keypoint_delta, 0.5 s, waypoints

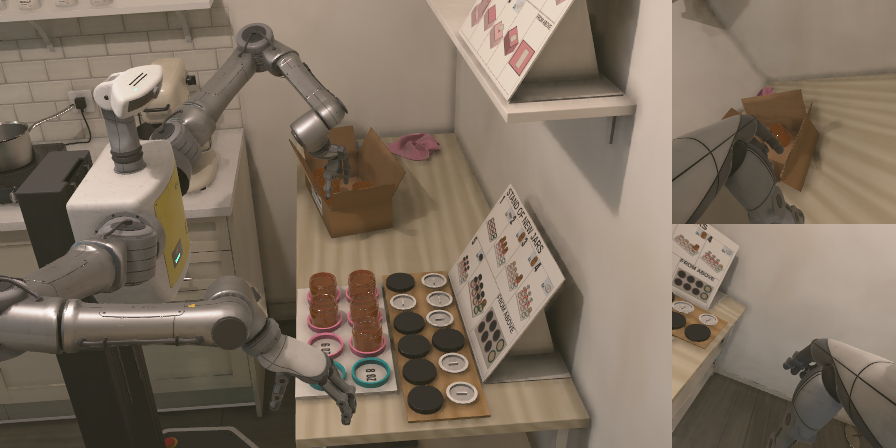R -87 849 875, 0 100 0, 98 0 -18, 104, tips 9 -10 133, 25 112 135, 6 113 135, -11 113 131. L -43 893 1735, 0 100 -1, -45 -1 -90, 54, tips 11 -3 134, 17 -99 135, 7 -47 80, -11 -43 71. Base. Camera 1101, -3 50 86, 100 5 0

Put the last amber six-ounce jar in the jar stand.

R500500501500500499500500499t500500500i500500500m500500500r500500500 L478514683499500506491500500t500500500i500500500m500500500r499500500 B500500500
